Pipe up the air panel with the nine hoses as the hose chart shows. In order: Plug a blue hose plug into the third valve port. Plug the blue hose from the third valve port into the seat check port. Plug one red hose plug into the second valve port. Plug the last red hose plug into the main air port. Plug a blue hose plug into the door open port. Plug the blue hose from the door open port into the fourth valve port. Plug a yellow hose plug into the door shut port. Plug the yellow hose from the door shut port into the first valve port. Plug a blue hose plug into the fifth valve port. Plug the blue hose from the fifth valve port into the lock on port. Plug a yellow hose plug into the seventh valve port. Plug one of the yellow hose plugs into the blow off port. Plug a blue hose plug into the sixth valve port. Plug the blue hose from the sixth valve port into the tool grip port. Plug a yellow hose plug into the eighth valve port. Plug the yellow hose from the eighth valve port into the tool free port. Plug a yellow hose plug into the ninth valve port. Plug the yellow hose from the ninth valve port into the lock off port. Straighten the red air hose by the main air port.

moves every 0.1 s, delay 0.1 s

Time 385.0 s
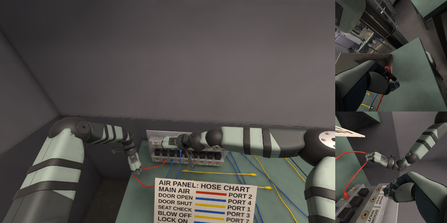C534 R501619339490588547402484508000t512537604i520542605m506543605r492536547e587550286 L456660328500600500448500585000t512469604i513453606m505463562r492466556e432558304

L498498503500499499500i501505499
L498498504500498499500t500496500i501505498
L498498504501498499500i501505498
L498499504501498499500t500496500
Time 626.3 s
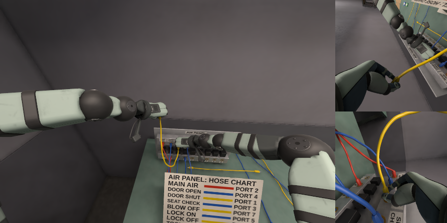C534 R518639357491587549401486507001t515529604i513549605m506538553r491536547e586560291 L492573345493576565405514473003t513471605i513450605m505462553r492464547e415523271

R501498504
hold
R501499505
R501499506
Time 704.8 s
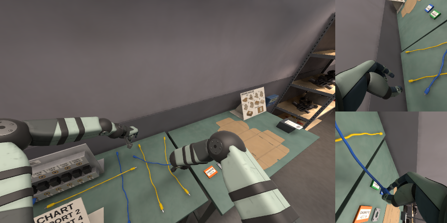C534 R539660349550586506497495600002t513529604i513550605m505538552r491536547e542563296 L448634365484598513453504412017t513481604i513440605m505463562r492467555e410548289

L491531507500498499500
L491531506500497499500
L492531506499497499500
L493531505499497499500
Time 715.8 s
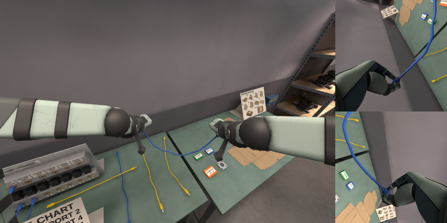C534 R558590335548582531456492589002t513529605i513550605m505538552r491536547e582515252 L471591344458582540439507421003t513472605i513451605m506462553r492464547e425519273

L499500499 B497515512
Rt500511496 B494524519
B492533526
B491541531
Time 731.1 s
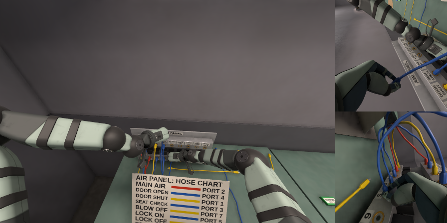C534 R508674357489589545401487500000t518531604i514550605m505538553r491537547e570585299 L494600343490563577404514476003t514473604i513451605m506462553r492464547e417534285

hold
hold
hold
hold
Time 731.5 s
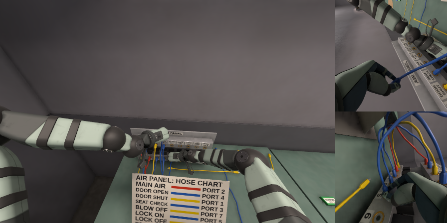C534 R508674357489589545401487500000t518531604i514550605m505538553r491537547e570585299 L494600343490563577404514476003t513473604i513451605m506462553r492464547e417534285

hold
hold
hold
hold
hold
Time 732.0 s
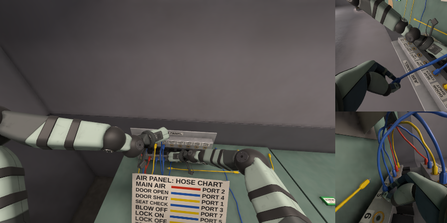C534 R508674357489589545401487500000t518531604i514550605m505538553r491537547e570585299 L494600343490563577404514476003t513473604i513451605m506462553r492464547e417534285

hold
hold
hold
R504500506
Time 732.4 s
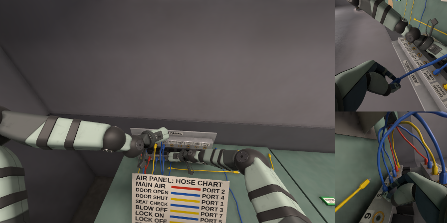C534 R508674357489589545401487500000t518531604i514550605m505538553r491537547e570585299 L494600343490563577404514476003t513473604i513451605m506462553r492464547e417534285

R504500504t499527487i505472485m500500499
R504500503t498525488i504474486
R503500502t498523490i504475488
R503500502t499522490i504476489
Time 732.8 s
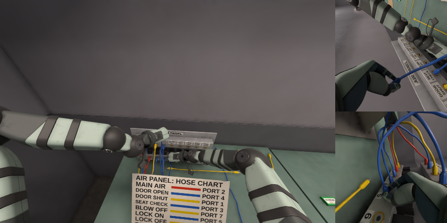C534 R508674356489589545401487500001t517531604i514550605m505538552r491537547e570585299 L494600343490563577404514476003t513473604i513451605m506462553r492464547e417534285

R503499500i504477489
R502499499t499521491i504478490
R502499499
R501499498i504478490
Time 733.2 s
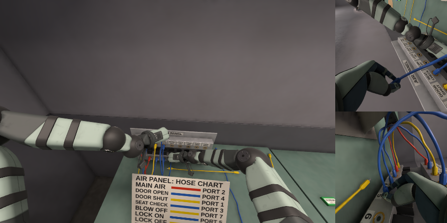C534 R508674355489588546401488501001t516530604i513550605m505538552r491537547e570584298 L494600343490564577404514476003t513473604i513451605m506462553r492464547e416533284

R501499497t500520491
R501499496
R501499495
hold
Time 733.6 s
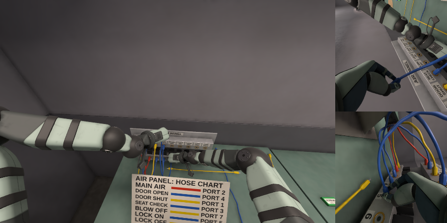C534 R508674354490588546401488501001t515530604i514550605m505538552r491537547e570583298 L494600342490564577404514476003t513473604i513451605m506462553r492464547e416533283

R500499495
Rt502520492i503479491
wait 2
R501499498500500500500
hold
Rt503520492 L501500498
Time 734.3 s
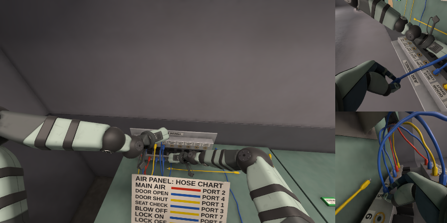C534 R508674354490588546401488502001t515530604i513550605m505538552r491537547e570583298 L494600342490564577404514476003t513473604i513451605m506462553r492464547e416533283

hold
R501499499 L501498499
L501497498
hold
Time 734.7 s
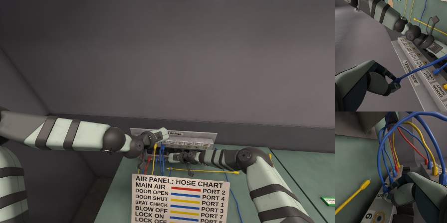C534 R508674354490588546401488501001t515530604i513550605m505538552r491537547e570583298 L494600342490564577404514476003t513473604i513451605m506462553r492464547e416533283

hold
Rt504520491 L501497499
hold
hold
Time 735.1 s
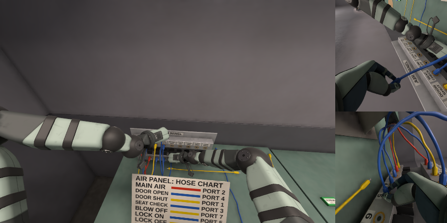C534 R508674355490588546401488501001t515530604i513550605m505538552r491537547e570583298 L494599342490564577404514476003t513473604i513451605m506462553r492464547e416533283

hold
hold
Rt502511496i502488496
Rt500501500i500499500
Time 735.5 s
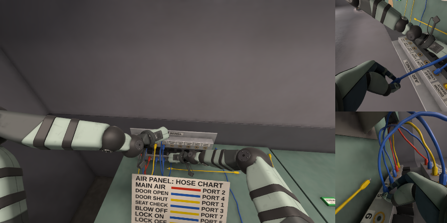C534 R508674355490588546401488501001t516530604i513550605m505538552r491537547e570583298 L494599342490564577404514476003t513473604i513451605m506462553r492464547e416533283

Rt500499500i500501500
hold
Rt500499500i500500499
Ri500500499
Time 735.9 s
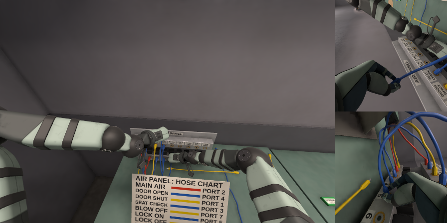C534 R508674355490588546401488501004t515529604i513553606m505538552r491537547e570583298 L494599342490563577404514476003t513473604i513451605m506462553r492464547e416533283

Rt501496500i500503500
R500499499t499492500i500507500m500499504r500499504
Rt498491500i500508500m500499503r500497505
Ri500504500m500499507r500498506
Rt498497500m500499506r500499505
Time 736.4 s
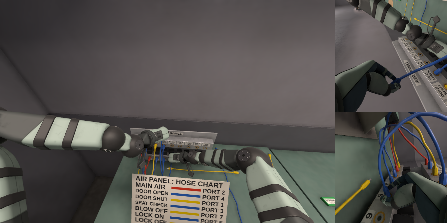C534 R508674355490588546401488502015t514521605i513560605m505537555r491534550e570583298 L494599342490564577404514476003t513473604i513451605m506462553r492464547e416533283

Rm500500506r500500504
hold
hold
Rm500500501
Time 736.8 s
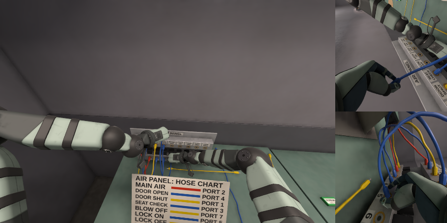C534 R508674355490588546401488502016t513519605i513560606m505537562r491534555e570583298 L494599342490564577404514476003t513473604i513451605m506462553r492464547e416533283

hold
R501496498
R501495498
hold
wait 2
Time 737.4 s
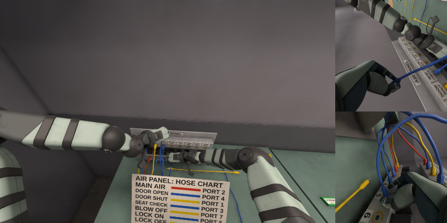C534 R508673354490588546401488502016t513519605i513560606m505536562r491534555e570582298 L494599342490563577404514476003t513473604i513451605m506462553r492464547e416533283

hold
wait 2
R499496494 L500502499499500500500
R499493490 L500505499499501500500
R500489489500500500500 L501507499498502500500
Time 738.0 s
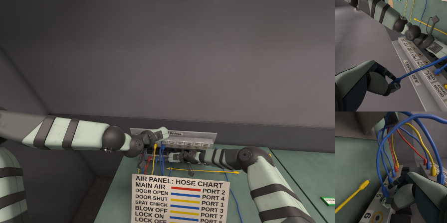C534 R508672353490588546401488501016t513519605i513560606m505536562r491534555e571581298 L493600343490564576404514476003t513473604i513451605m506462553r492464547e416534283

R502486489499500500500 L502506500497502500500
R508484490497502500500 L503507500497502500500
R514484490495504500500 L503508500497503500500
R521485490494505501500 L504509500496503500500
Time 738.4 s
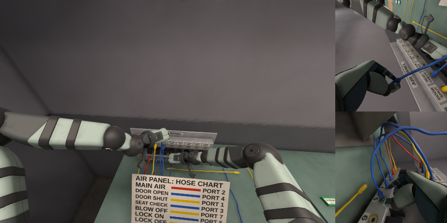C534 R509668350490589545401488503016t513519605i513560606m505536562r491534555e574575297 L494603343492567574403513478003t513473604i513451605m506462553r492464547e416535285

R525486490494505501500 L504508500496503500500
R525485492494505500500 L505508500496504500500
R524483494495505500500 L505508501496503500500
R520480496497505500500 L504509500496503500500
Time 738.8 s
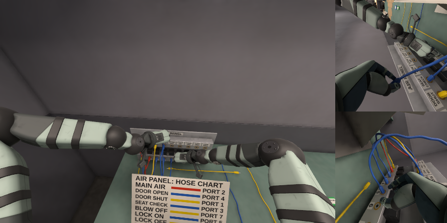C534 R518662346493593537401488511016t513519605i513560606m505536562r491534555e581568294 L496607343496571570402512482003t513473604i513451605m506462553r492464547e415538287

R517478496498505500500 L504509500496503500500
R516476496499504500500e515484489 L505508500496503500500
R515474497499504500500 L505508500496503500500
R514473497500504500500 L506508500496503500500
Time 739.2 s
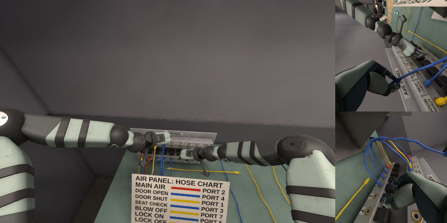C534 R527653345495594535402488519016t513519605i513560606m505536562r491534555e588560290 L498611344498575566402511485003t513473604i513451605m506462553r492464547e416540289

R513473497500504500500 L506509500496503500500
R512475497499504500500 L507509500496503500500
R513477497499505500500 L507508500496503500500
R513478497499506500500 L508508499496503499500
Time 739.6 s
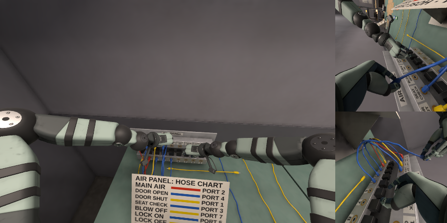C534 R532642344497594534404488524016t513519605i513560606m505536562r491534555e592552284 L500615345501579561401510489003t513473604i513451605m506462553r492464547e418542291

R512479497499508500500 L509508499496503499500
R511480498499509500500 L509508499496504500500
R511481498499510500500 L509508499496504500500
R511481498499510500500 L509509499496503500500
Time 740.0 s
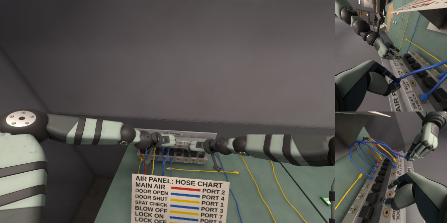C534 R537634343501594533407488535016t513519605i513560606m505536562r491534555e595545278 L504619345504583556401510493003t513473604i513451605m506462553r492464547e421544294

R511482498499510500500 L510509500496503500500
R510483497499509500500 L510508500496503500500
R509483497499509499500 L509509499495503500500
R508484497499510499500e502492491 L509509499496503500500
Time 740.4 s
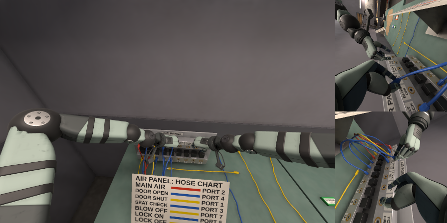C534 R543625343505595531414489550016t513519605i513560606m505536562r491534555e597538272 L509624345507586550400509498003t513473604i513451605m506462553r492464547e426546298

R508484498499510500500 L509509499496503500500t503489497
R508485498499510500500 L509509500496503500500
R508485498499509500500 L509509500496503500500
R507486497499509500500 L508509500496503499500
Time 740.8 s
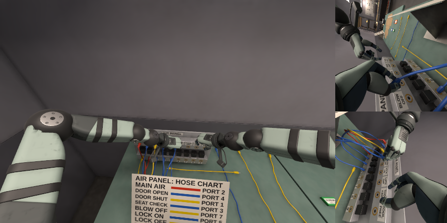C534 R547619342510595528422490562016t513519605i513560606m505536562r491534555e598534267 L513628345509589544400509502003t514473604i513451605m506462553r492464547e430549301

R507486497499510500500 L507509500496503499500
R507487497499510500500 L505510501496503500500e506513507
R507487497499510500500 L505511501496503500500
R507487497499510500500 L505512501496503500500
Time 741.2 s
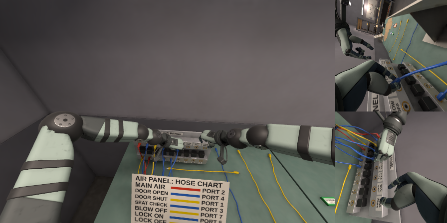C534 R550614341514596525432491572016t513519605i513560606m505536562r491534555e597530264 L516632345511592538401510506003t514473604i513451605m506462553r492464547e432554303

R507487497499509499500 L505512501496503500500
R506488497499509499500 L504513502496503500500t500490497
R506489497499509500500 L503513502496503500500
R505491497499509500500 L502511502497502500500
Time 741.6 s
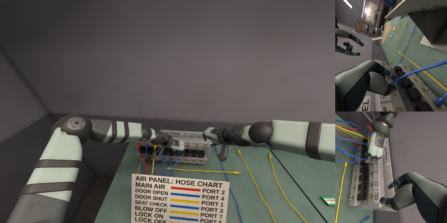C534 R553609340517596522441492580016t513519605i513560606m505536562r491534555e595527261 L518637346512594533401510509003t514473604i513451605m506462553r492464547e435557305

R504493497499507500500 L502509501498502500500
R502494497499505500500 L501507501498502500500
R501496498500504500500 L501505500
R500497499
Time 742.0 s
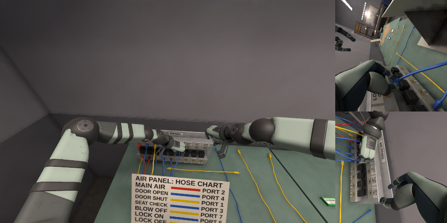C534 R555606340519596518450493586016t513519605i513560606m505536562r491534555e594525260 L519642347513595528401510512003t513473604i513451605m506462553r492464547e438560306

hold
R500499498 L499499499
hold
hold
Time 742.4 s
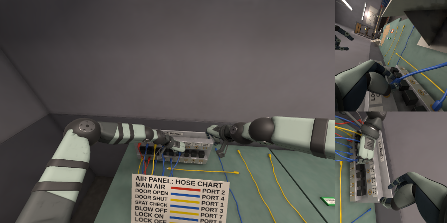C534 R555606340519596518451493587016t513519605i513560606m505536562r491534555e593524259 L519642347513595528401510512003t513473604i513451605m506462553r492464547e438561307

hold
R499500499
R498502499 L499499499
hold
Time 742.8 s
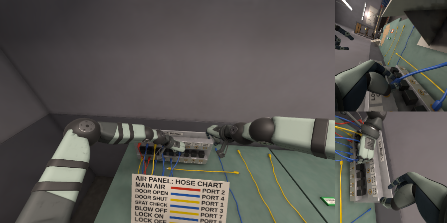C534 R555606340519596518451493587016t513519605i513560606m505536562r491534555e593524259 L519642347513595528401510512003t513473604i513451605m506462553r492464547e438561307

hold
hold
hold
hold
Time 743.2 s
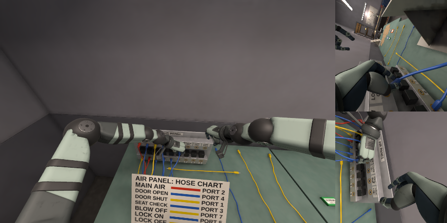C534 R555606340519596518451493587016t513519605i513560606m505536562r491534555e593525260 L519642347513595528401510512003t513472604i513451605m506462553r492464547e438561307

hold
R500499499
hold
hold
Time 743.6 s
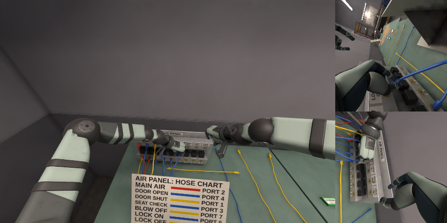C534 R555606340519596518451493587016t513519605i513560606m505536562r491534555e593525260 L519642347513595528401510512002t513472604i514452605m506462553r492464547e438561307

hold
hold
hold
hold
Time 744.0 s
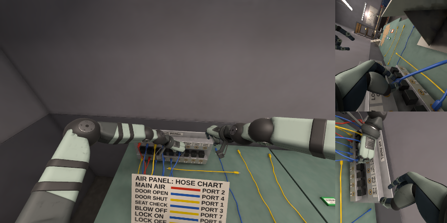C534 R555606340519596518451493587016t513519605i513560606m505536562r491534555e593525260 L519642347513595528401510512002t513472604i514453605m506462553r492464547e438561307

hold
hold
hold
hold
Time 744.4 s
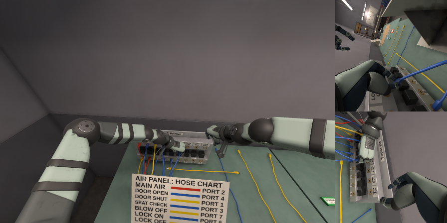C534 R555606340519596518451493587016t513519605i513560606m505536562r491534555e593525260 L519642347513595528401510512001t513471604i514453605m506462553r492464547e438561307

hold
Lt500493498
hold
Lt499503501i499496502m500501509r500502509
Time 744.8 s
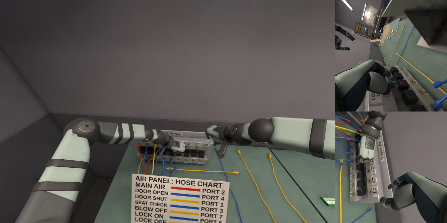C534 R555606340519596518451493587016t513519605i513560606m505536562r491534555e593525260 L519642347513595528401510512000t514467603i515458603m506462553r492464547e438561307

Lt499500501i499498502
Li500499502
Lt500498501i500503501
Lt500497501
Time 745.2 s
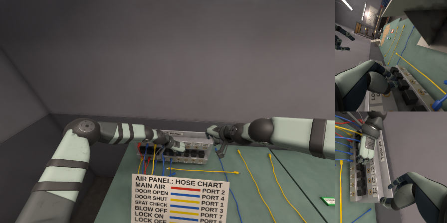C534 R555606340519596518451493587016t513519605i513560606m505536562r491534555e593525260 L519642347513595528401510512000t512467604i514455606m506463562r492466555e438561307

Lt500496500
Lt501496499i501505499r500500499
Lt501492497i501508497m500500499r500500498
Lt501489496i502511496m500500497
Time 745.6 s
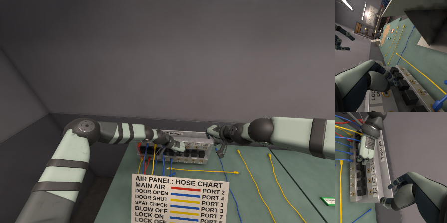C534 R555606340519596518451493587016t513519605i513560606m505536562r491534555e593525260 L519642347513595528401510512000t512466605i514457605m506463562r492466556e438561307

Lt501488495i502512495r500500498
R498501498499500500500 L499496499t501493497i501507497m500500499
R497504498498501501500 L499492498499499500500t501504499i500494500m500500501r500500501
R496507497497501503500 L498488497500498500500t501514500i499484500m500500503
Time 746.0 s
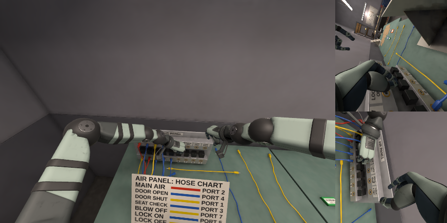C534 R555607339519597517451494587016t513519605i513560606m505536562r491534555e593525260 L519642347513595528401510512000t512466604i514458605m506463560r492466553e438560306

R495510497497502504500 L497485496500497500500t501515500i499483500r500501502
R494513497496502505500 L495480496500496500500t500512501
R492516497495502506500 L494477496500495500500i499494500r500500501
R492519497494503507500 L493478496501495500500
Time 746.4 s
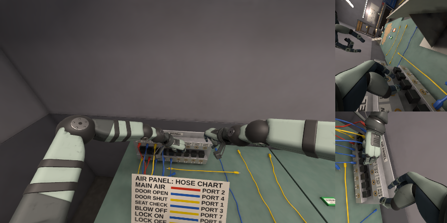C534 R552612338513598511454496589016t513519605i513560606m505536562r491534555e593527264 L518635346512595528401510507015t513480604i513442605m506463562r492467555e435554304

R491519497494503507500 L493480497501495501500
R490520497494503507500 L492482497500494501500
R490520497494503507500 L491484498500493500500e491492494
R490521497494503507500 L490485498500492500500
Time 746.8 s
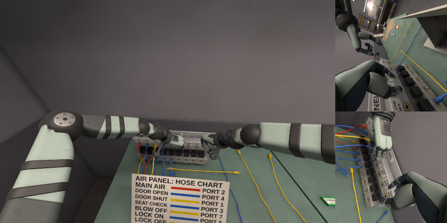C534 R549619338505600503458499591016t513519605i513560606m505536562r491534555e593531268 L515628345509595529400509500016t513481605i513441605m506463562r492466556e432550302

R490521498495502507500 L488486498500492501500
R490522498495502506500 L486487498501492501500
R490523498495503506500 L485489498501493500500
R488524498495503506500 L483489499500492500500
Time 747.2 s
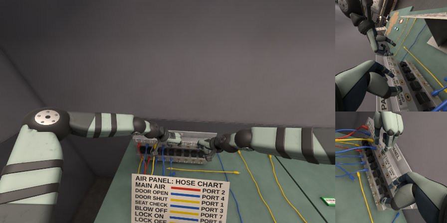C534 R544630337494600494461504592016t513519605i513560606m505536562r491534555e593538275 L509621345505595531401509487016t513481605i513441605m506463562r492466556e427545297

R488524498495502506500 L481489500500492501500
R487524498496502506500 L481489500500492501500
R487525498496502506500 L481489499501492501500
R487525498495503506500 L480490500501492501500e486497491
